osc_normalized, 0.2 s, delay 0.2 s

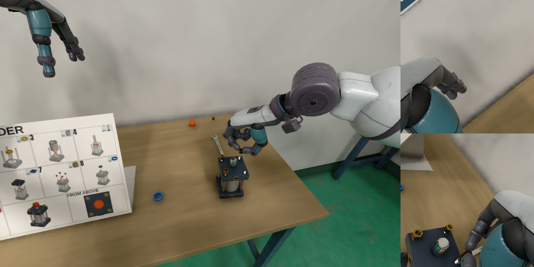R 606 -169 997, 0 0 -100, 70 71 0, 0, tips 24 43 133, 27 70 136, 9 56 79. L 742 306 1233, 0 0 -100, -100 0 0, 119, tips 21 14 152, 30 -130 154, 6 -130 154. Base. Camera 235 -8 1361, 79 -7 -61, -9 -100 0

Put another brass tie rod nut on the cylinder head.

[-0.012, 0.003, -0.045, 0.000, 0.000, 0.000, 1.00, 0.000, 0.000, 0.000, 0.000, 0.000, 0.000, 0.000, 0.000, 0.000, 0.000, 0.000, 0.000, 0.000, 0.000, 0.000, -1.00, 0.000, 0.000, 0.000, 0.000, 0.000, 0.000, 0.000, 0.000, 0.000, 0.000, 0.000, 0.000]
